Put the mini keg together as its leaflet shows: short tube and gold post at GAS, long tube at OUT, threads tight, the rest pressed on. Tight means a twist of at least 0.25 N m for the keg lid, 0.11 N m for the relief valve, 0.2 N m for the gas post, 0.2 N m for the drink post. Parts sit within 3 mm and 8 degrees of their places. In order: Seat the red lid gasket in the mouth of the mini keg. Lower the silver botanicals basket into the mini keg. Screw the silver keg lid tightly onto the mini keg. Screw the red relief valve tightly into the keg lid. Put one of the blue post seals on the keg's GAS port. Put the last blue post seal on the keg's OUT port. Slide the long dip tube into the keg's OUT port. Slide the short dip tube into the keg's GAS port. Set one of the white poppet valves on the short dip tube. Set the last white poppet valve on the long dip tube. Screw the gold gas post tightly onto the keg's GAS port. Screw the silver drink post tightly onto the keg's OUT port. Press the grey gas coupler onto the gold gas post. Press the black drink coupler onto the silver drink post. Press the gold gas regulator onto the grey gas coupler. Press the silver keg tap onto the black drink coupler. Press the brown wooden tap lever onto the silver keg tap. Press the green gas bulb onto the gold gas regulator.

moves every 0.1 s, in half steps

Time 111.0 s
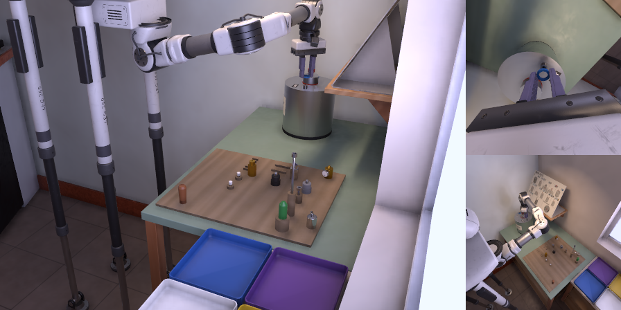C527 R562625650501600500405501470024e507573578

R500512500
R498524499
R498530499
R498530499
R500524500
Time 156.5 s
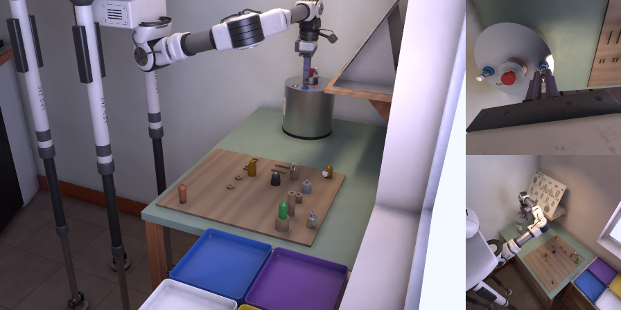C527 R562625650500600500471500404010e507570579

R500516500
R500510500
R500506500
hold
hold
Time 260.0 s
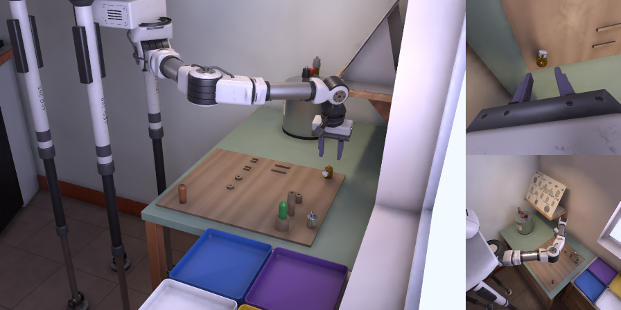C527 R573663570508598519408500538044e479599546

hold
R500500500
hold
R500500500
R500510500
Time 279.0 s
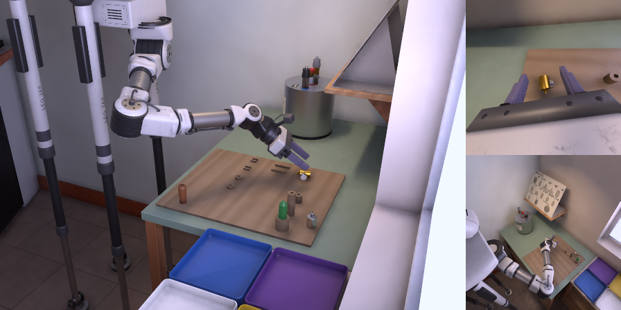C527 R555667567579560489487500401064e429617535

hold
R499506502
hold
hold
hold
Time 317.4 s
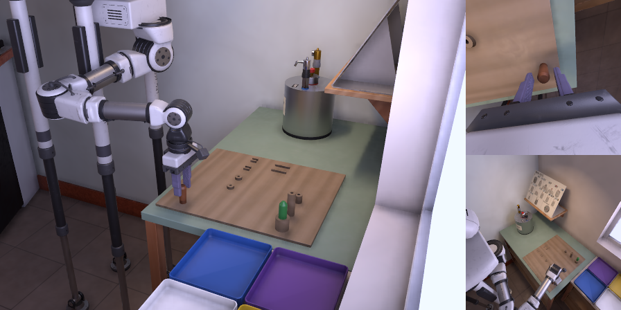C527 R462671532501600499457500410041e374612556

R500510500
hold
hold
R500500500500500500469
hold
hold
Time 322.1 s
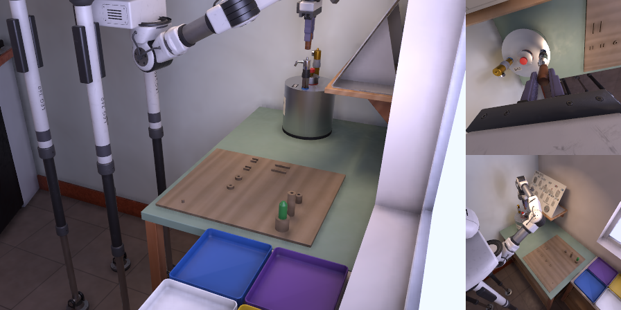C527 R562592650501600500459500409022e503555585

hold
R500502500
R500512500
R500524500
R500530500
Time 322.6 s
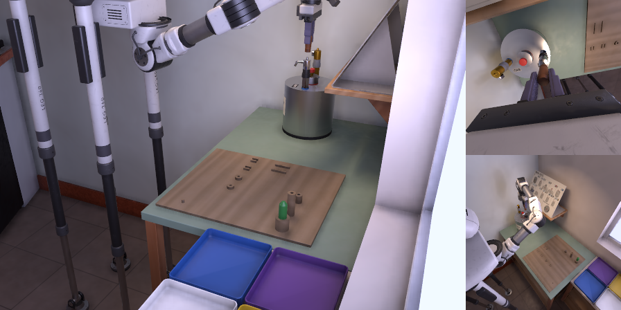C527 R562595650501600500459500409022e503556584

R500530500
R500522500
R500514500
R500508500
R500506500
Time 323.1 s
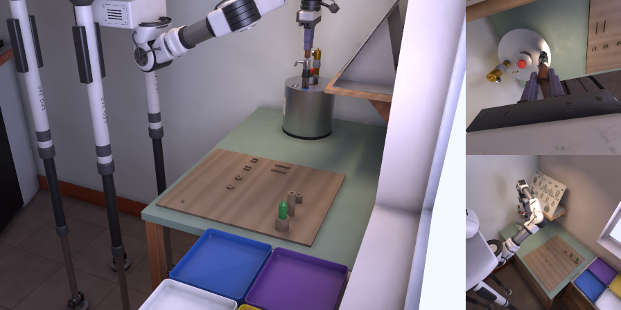C527 R562600650501600500459500409022e504558583

hold
hold
hold
R500506500
R500512500
R500514500
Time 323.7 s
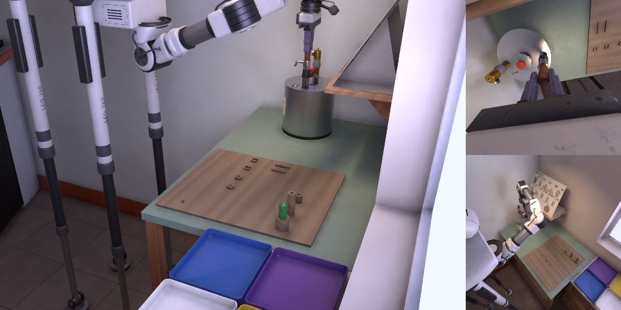C527 R562601650501600500459500409022e504558583

R500512500
R501510498
R501512498
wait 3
R501508498
R501502498
R501500498
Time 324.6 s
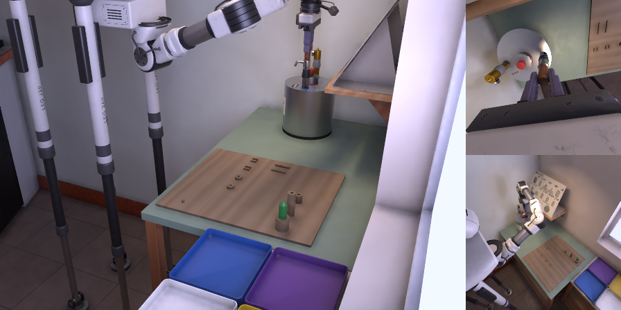C527 R562602650501600500459501409022e504559582

R500498500
hold
hold
R501504498
R501510498
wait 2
R501506498
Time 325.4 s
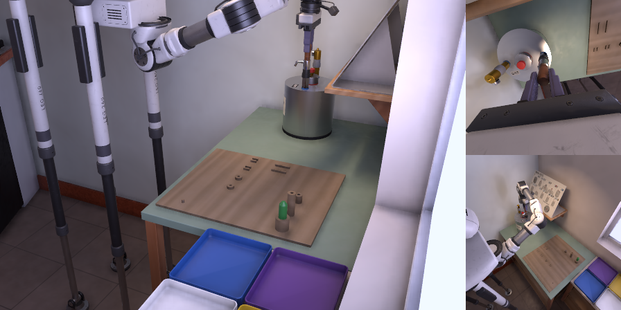C527 R562602650501600500459501409022e504559582

R500502500499500502515
R500502500499500502511
hold
hold
hold
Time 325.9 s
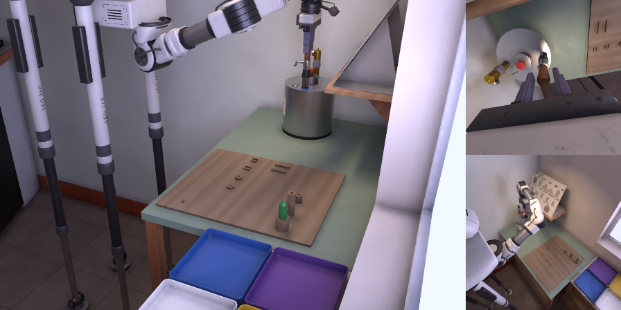C527 R562602650500600500459500409037e504559582

hold
hold
hold
hold
hold
R500472500
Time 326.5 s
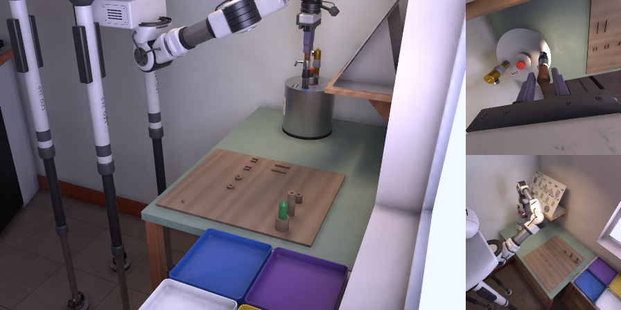C527 R562602650500600500459500409033e504559583

R499444493500500500507e495484506
R493434468
R486450438
R484480410
R481512397
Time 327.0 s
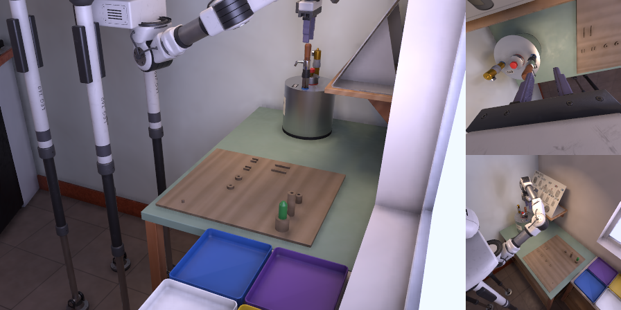C527 R559591636501600500459500409040e498555577

R480536395
R479544396
R478548398
R477548400
R479550401
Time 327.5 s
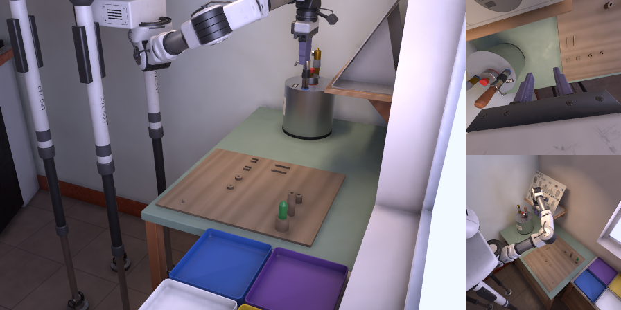C527 R554601612500600500459500409040e484561558

R479550401
R480552399e446540447
R478550398
R478548398
R477546400
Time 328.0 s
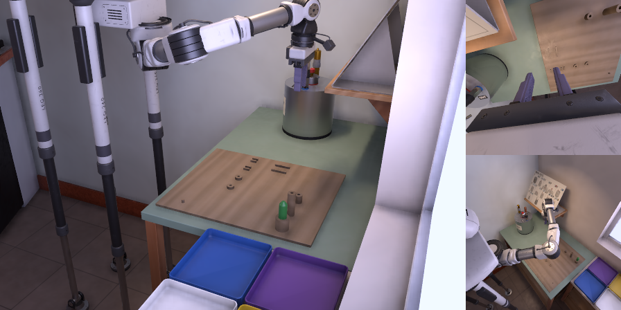C527 R547615584500600500459500409040e469571545

R477546400
R478546398
R479544396
R479544396
R479544396
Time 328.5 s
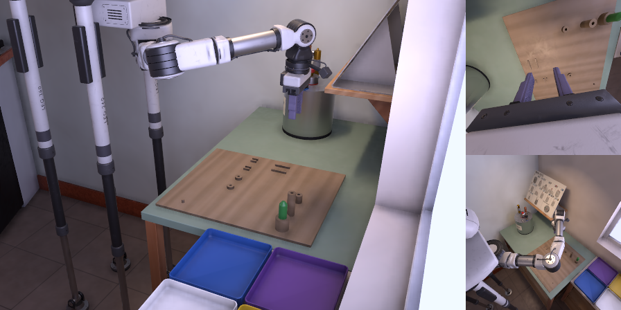C527 R541627558500600500459500409040e455578538

R481544397
R481544397
R481546397
R481546397
R483546398e481530493
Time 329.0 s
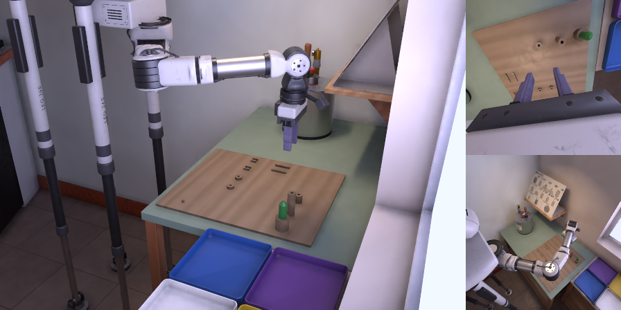C527 R536638532500600500459500409040e447585535

R482546400e483536494
R482548400e491532496
R482550400
R484550405
R488546425
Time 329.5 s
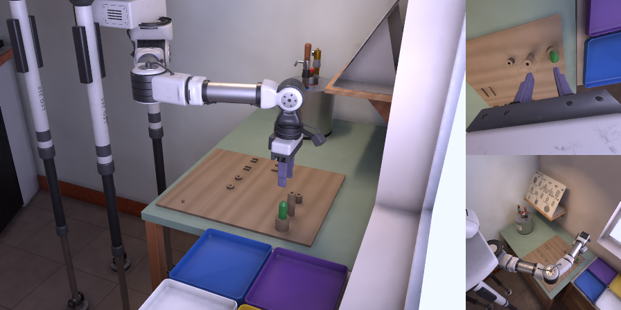C527 R531650506500600500459500409040e445593534

R492536447
R497520474
hold
R500500500
hold
R500504500
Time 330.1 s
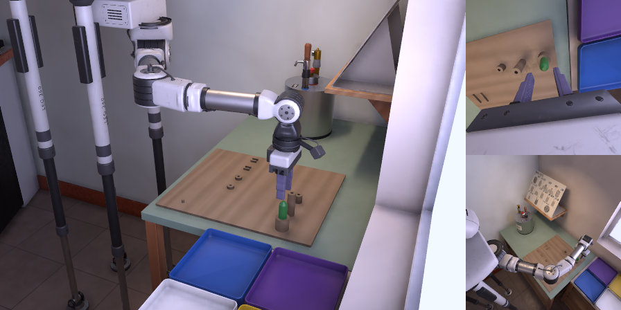C527 R530654502500600500459500409040e446596534

R501522498
R501544498
R501558498
R501560498
R501546498
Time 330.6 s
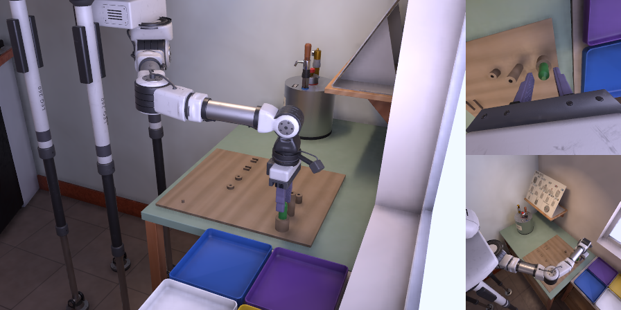C527 R530665501500600500459500409040e446601534

R500532500
R500520500
R500512500
R500506500
hold
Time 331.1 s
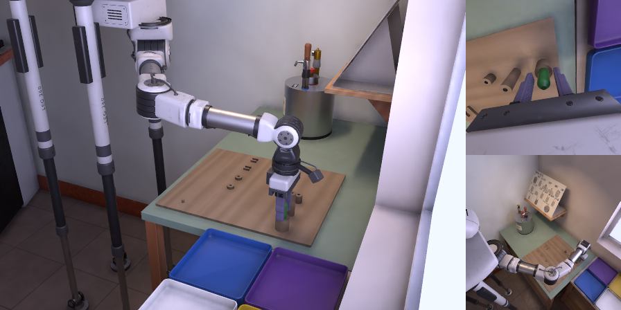C527 R531670501500600499459500409040e447603534

R500500500500500500469
R500500500
hold
hold
hold
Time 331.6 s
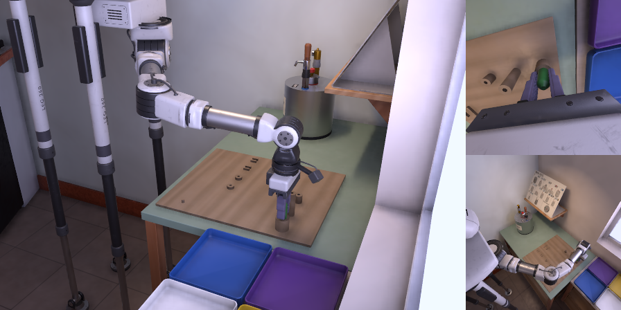C527 R530670501500600499459500409021e447603534

hold
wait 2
R500480500
R500460500
R500442500
R500438504
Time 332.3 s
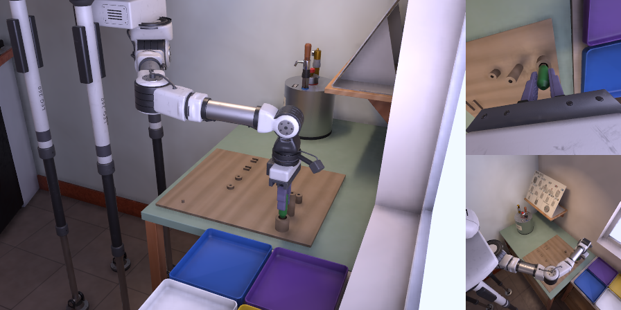C527 R530662501500600499459499409021e446600534

R499432533
R500430564
R500432587
R500436596
R502440601
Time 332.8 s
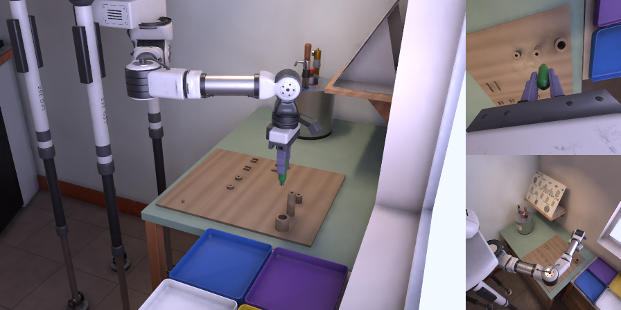C527 R531646517500600499459499409021e442591534

R501442603
R501444603e501476503
R500446605
R500450605
R500450605
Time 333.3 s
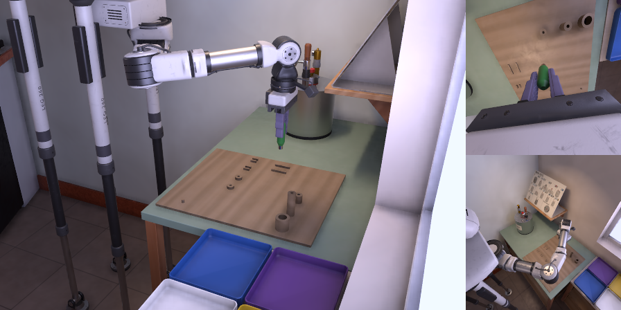C527 R531633543500600499459499409021e442583534

R501452607500498500500
R501454607
R500456609
R500458609
R500460609
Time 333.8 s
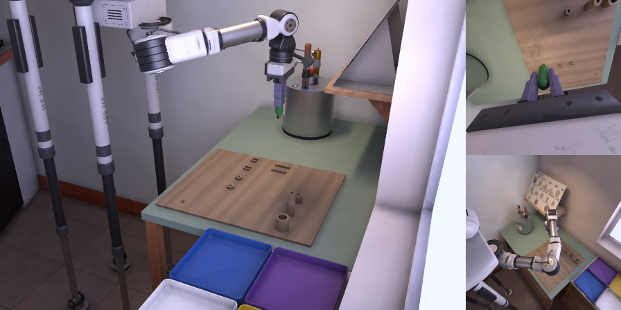C527 R532620574500600499460499408021e449575537

R502460610
R504462611
R504464611e559472529
R507466610
R508466611
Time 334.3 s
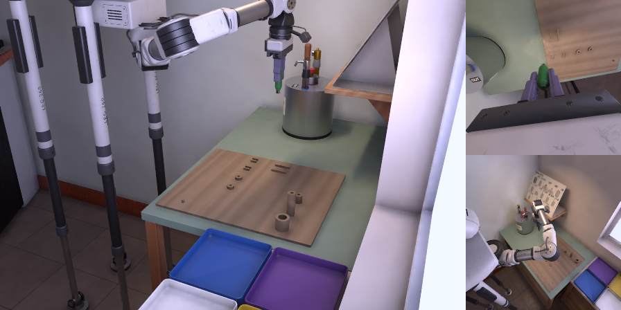C527 R533611602500600499460499409021e463566544

R513466611
R516466610503500499500
R520466610e572476557
R524466607e585500559
R529466605e585500568
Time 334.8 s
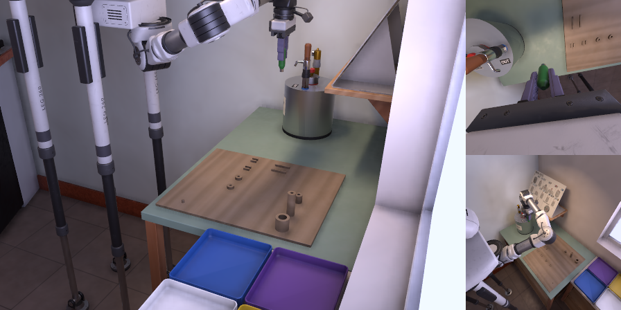C527 R538603627500600500460500409021e482560558

R534466603e576488577
R540462600
R548460599
R555460593
R558462591
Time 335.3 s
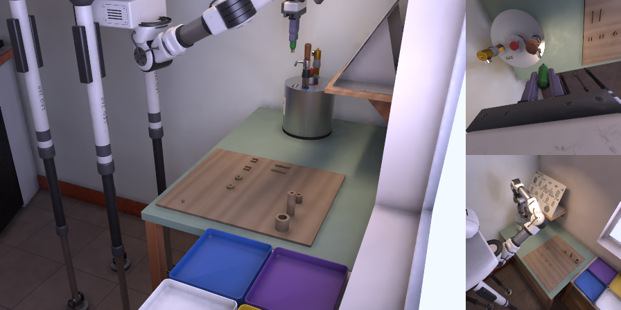C527 R551592655500600500460500409021e500555580

R564462587
R570464585
R574470581
R576478577
R574500567
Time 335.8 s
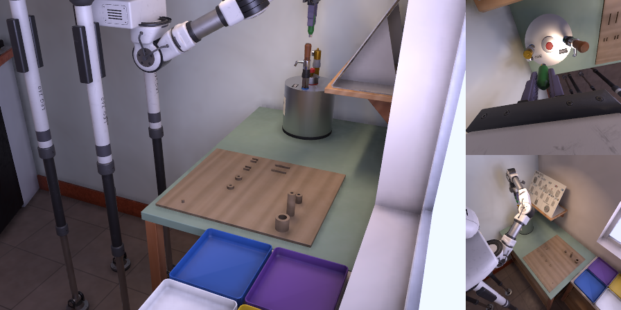C527 R569584676500600500460500409021e511554609

R564520556
R541530531498498499500
R519528511
R507516499
hold
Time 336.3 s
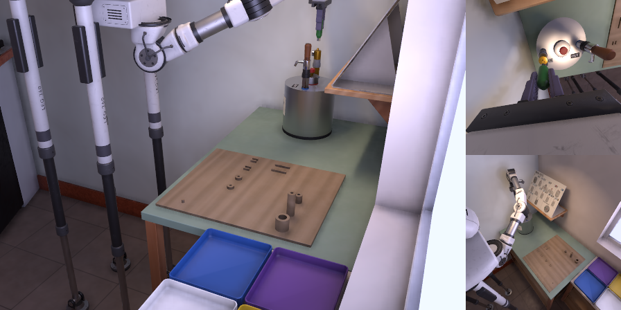C527 R577589682501600500460500408021e515558622

hold
hold
R500512500
R502524501
R503532499
R503530499
